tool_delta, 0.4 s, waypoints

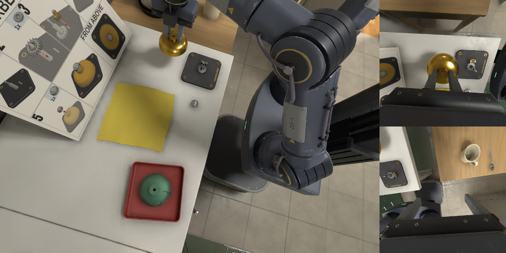R 250 401 602, 0 100 0, 34 0 94, 110. L 4 483 435, 0 100 1, 95 1 -33, 27. Base. Camera 598, 10 95 29, 99 -11 0

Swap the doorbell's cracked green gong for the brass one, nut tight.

R500500500500500500500 L492609508500500468473 B500500500
